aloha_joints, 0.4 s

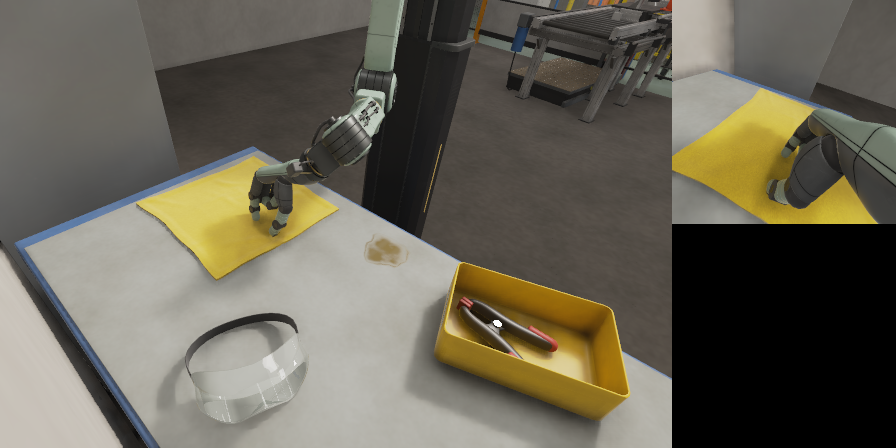R joints -28 7 94 -44 -103 118, 548 70 20, 34 -4 -94, -5 -100 3, 26, tips 21 24 149, 20 86 150, 8 53 90, -14 49 80. Torso joints 730. Camera 922 573 525, -60 -49 -64, -67 74 5
[-0.493, 0.124, 1.643, -0.764, -1.800, 2.055, 0.23, 0.021, 0.024, 0.149, 0.020, 0.086, 0.150, 0.008, 0.053, 0.090, -0.014, 0.049, 0.080, 0.730]

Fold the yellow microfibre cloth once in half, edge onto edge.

[-0.487, 0.123, 1.614, -0.800, -1.796, 2.064, 0.06, 0.020, 0.040, 0.149, 0.021, 0.076, 0.150, 0.008, 0.053, 0.090, -0.014, 0.049, 0.080, 0.730]
